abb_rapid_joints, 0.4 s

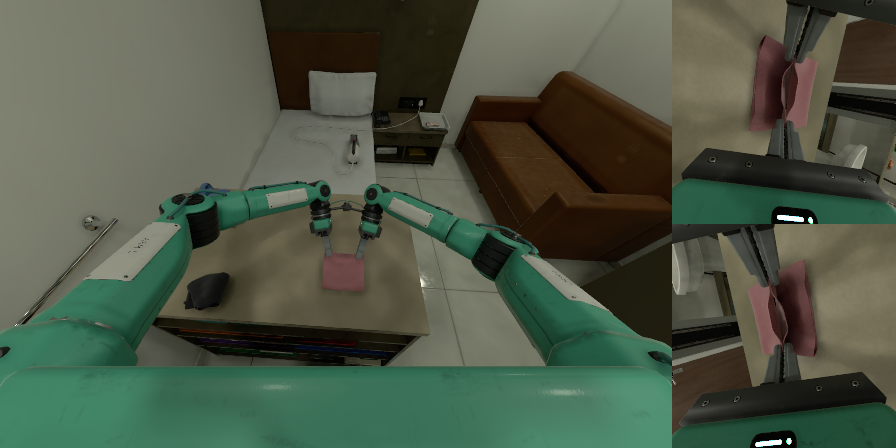R joints 57 21 -74 66 100 -98 -39, 544 -79 847, -62 28 -73, 75 -5 -66, 3. L joints 70 11 -99 57 118 -90 -47, 550 24 850, -66 -18 -73, -75 5 66, 3. Torso joints 718. Base. Head 0 50. Camera 134 0 1504, 64 0 -77, 0 -100 0
T_ROB_R: MoveAbsJ [56.8,20.6,-73.9,65.6,99.9,-97.7,-38.8], vmax, fine, tool0;
T_ROB_R: g_MoveTo 3.0;
T_ROB_L: MoveAbsJ [70.4,11.2,-99.2,56.8,118.2,-90.5,-47.2], vmax, fine, tool0;
T_ROB_L: g_MoveTo 2.7;
Set_torso [717.8];
Set_base [0.0,0.0,0.0];
Set_head [0.0,50.0];

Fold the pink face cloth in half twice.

T_ROB_R: MoveAbsJ [57.2,16.8,-74.5,57.2,99.0,-98.7,-43.3], vmax, fine, tool0;
T_ROB_R: g_MoveTo 5.3;
T_ROB_L: MoveAbsJ [68.8,7.6,-99.2,47.9,117.6,-93.0,-51.8], vmax, fine, tool0;
T_ROB_L: g_MoveTo 0.0;
